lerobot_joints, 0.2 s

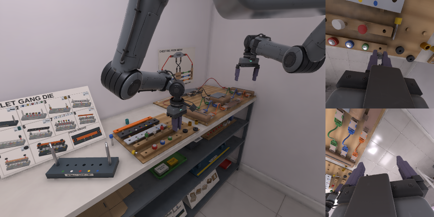R joints 30 -3 -4 74 -3 -104 9, 590 -188 256, 0 0 -100, 0 -100 0, 94. L joints -4 28 -22 97 -71 -64 141, 301 230 73, 0 0 -100, 72 -70 1, 16. Torso joints 786. Base. Camera -407 239 490, 91 8 -40, 8 -100 -2
{"right_j1.pos": 29.5, "right_j2.pos": -3.3, "right_j3.pos": -4.1, "right_j4.pos": 73.9, "right_j5.pos": -3.5, "right_j6.pos": -103.6, "right_j7.pos": 8.5, "right_grip.pos": 100, "left_j1.pos": -4.3, "left_j2.pos": 28.0, "left_j3.pos": -21.8, "left_j4.pos": 96.7, "left_j5.pos": -70.6, "left_j6.pos": -64.3, "left_j7.pos": 140.8, "left_grip.pos": 17, "t1.pos": 786.0, "forward.pos": 0.0, "left.pos": 0.0, "turn_left.pos": 0.0}

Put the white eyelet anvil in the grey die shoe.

{"right_j1.pos": 29.5, "right_j2.pos": -3.4, "right_j3.pos": -4.2, "right_j4.pos": 73.9, "right_j5.pos": -3.4, "right_j6.pos": -103.6, "right_j7.pos": 8.6, "right_grip.pos": 100, "left_j1.pos": -2.2, "left_j2.pos": 33.4, "left_j3.pos": -22.8, "left_j4.pos": 102.8, "left_j5.pos": -83.0, "left_j6.pos": -60.3, "left_j7.pos": 157.9, "left_grip.pos": 0, "t1.pos": 786.3, "forward.pos": 0.0, "left.pos": 0.1, "turn_left.pos": 0.0}
